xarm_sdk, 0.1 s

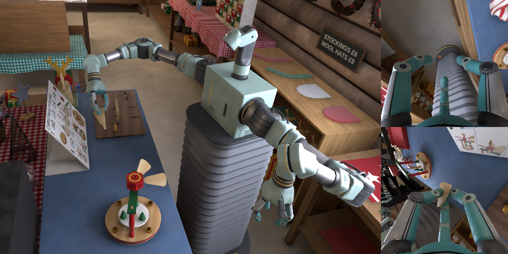R 523 -338 236, 8 69 -72, -53 -58 -62, 0, tips 0 -10 146, 5 4 146, -5 4 146. L 223 494 310, 1 -1 -100, 99 -11 1, 55, tips 0 36 147, 31 -18 147, -30 -18 147. Base. Camera 798 874 1066, -44 -68 -59, -87 48 10
right.set_servo_cartesian([522.7, -337.9, 235.9, -139.2, 18.4, -27.1])
right.set_gripper_position(0)
right.move_thumb(0.0, -10.1, 145.9)
right.move_index(5.3, 4.3, 145.8)
right.move_middle(-5.5, 4.5, 145.5)
left.set_servo_cartesian([223.2, 493.7, 309.9, 179.3, 0.5, 83.6])
left.set_gripper_position(329)
left.move_thumb(0.0, 35.6, 146.8)
left.move_index(31.0, -17.7, 146.7)
left.move_middle(-30.4, -17.5, 146.5)
base.move(0.0, 0.0, 0.0)

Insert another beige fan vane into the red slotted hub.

right.set_servo_cartesian([532.9, -267.4, 241.5, -125.4, 14.0, -12.2])
right.set_gripper_position(40)
right.move_thumb(0.0, 5.6, 136.8)
right.move_index(-12.6, -6.8, 132.9)
right.move_middle(12.4, -7.3, 132.0)
left.set_servo_cartesian([223.2, 493.8, 309.8, 179.3, 0.5, 83.6])
left.set_gripper_position(325)
left.move_thumb(0.0, 36.2, 146.0)
left.move_index(30.1, -18.0, 145.9)
left.move_middle(-30.1, -17.4, 145.9)
base.move(0.0, 0.2, 0.0)
